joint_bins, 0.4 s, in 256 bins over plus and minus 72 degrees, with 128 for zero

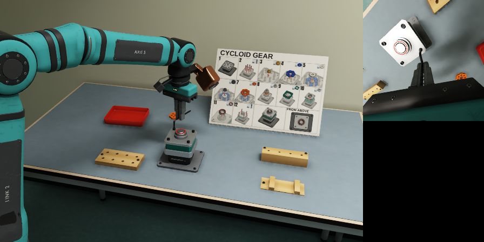R joints 35 8 99 0 72 -6, 609 -379 135, 0 -1 -100, 48 88 -1, 4. Camera -499 -557 749, 86 14 -49, 15 -99 -1

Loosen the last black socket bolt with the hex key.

127 128 128 128 128 108 0
